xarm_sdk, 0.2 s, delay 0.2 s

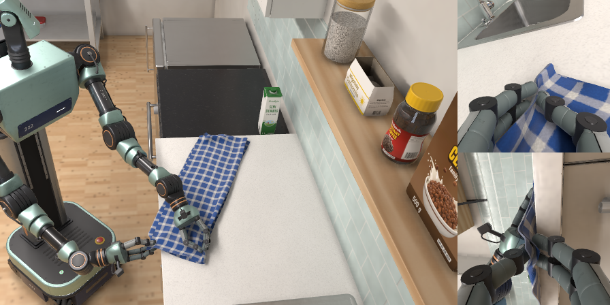R 696 -62 909, 62 76 17, 11 13 -99, 0, tips 0 -9 146, 12 6 148, -12 6 148. L 840 30 929, 86 -27 -43, -45 -80 -40, 0, tips 0 10 147, 12 -4 148, -12 -9 148. Camera 1348 -702 2194, -38 62 -68, 80 59 9
right.set_servo_cartesian([695.8, -62.4, 909.2, -80.2, -0.1, -39.1])
right.set_gripper_position(0)
right.move_thumb(0.0, -8.7, 146.2)
right.move_index(11.5, 6.0, 147.6)
right.move_middle(-11.5, 5.7, 147.6)
left.set_servo_cartesian([839.7, 30.2, 928.8, -137.1, -53.8, -66.2])
left.set_gripper_position(0)
left.move_thumb(0.0, 9.8, 146.7)
left.move_index(11.5, -4.4, 147.6)
left.move_middle(-11.5, -9.5, 147.8)

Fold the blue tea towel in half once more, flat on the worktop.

right.set_servo_cartesian([695.5, -62.6, 909.1, -80.2, -0.1, -39.1])
right.move_thumb(0.0, 11.0, 136.3)
right.move_index(11.5, -9.8, 140.1)
right.move_middle(-11.5, -9.9, 140.1)
left.set_servo_cartesian([839.9, 29.8, 935.8, -137.0, -53.8, -66.2])
left.move_thumb(0.0, 2.2, 143.7)
left.move_index(11.5, 2.7, 145.8)
left.move_middle(-11.5, -1.6, 145.7)
